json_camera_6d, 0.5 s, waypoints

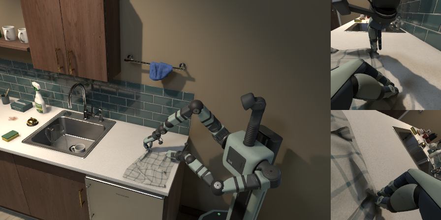R -126 280 1799, -7 87 50, -99 -11 5, 0, tips 13 32 105, 17 42 105, 4 41 106, -10 38 102. L 43 304 1785, 1 15 99, 100 9 -2, 0, tips 15 -32 106, 14 -43 105, 5 -37 54, -8 -35 48. Camera 2086, 7 -86 -50
{"right": {"position": [-0.126, 0.280, 1.799], "rotation": [-0.099, 0.490, -0.866, -0.993, -0.106, 0.053], "gripper": 0.000, "thumb": [0.013, 0.032, 0.105], "index": [0.017, 0.042, 0.105], "middle": [0.004, 0.041, 0.106], "ring": [-0.010, 0.038, 0.102]}, "left": {"position": [0.043, 0.304, 1.785], "rotation": [0.092, -0.985, 0.148, 0.996, 0.090, -0.021], "gripper": 0.000, "thumb": [0.015, -0.032, 0.106], "index": [0.014, -0.043, 0.105], "middle": [0.005, -0.037, 0.054], "ring": [-0.008, -0.035, 0.048]}}

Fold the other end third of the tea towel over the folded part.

{"right": {"position": [-0.133, 0.272, 1.765], "rotation": [-0.146, 0.529, -0.836, -0.986, -0.151, 0.077], "gripper": 0.000, "thumb": [0.015, 0.052, 0.097], "index": [0.016, 0.028, 0.100], "middle": [0.004, 0.034, 0.102], "ring": [-0.010, 0.038, 0.102]}, "left": {"position": [0.034, 0.298, 1.747], "rotation": [0.136, -0.984, 0.119, 0.990, 0.131, -0.048], "gripper": 0.000, "thumb": [0.014, -0.045, 0.102], "index": [0.016, -0.033, 0.103], "middle": [0.005, -0.038, 0.054], "ring": [-0.008, -0.035, 0.048]}}
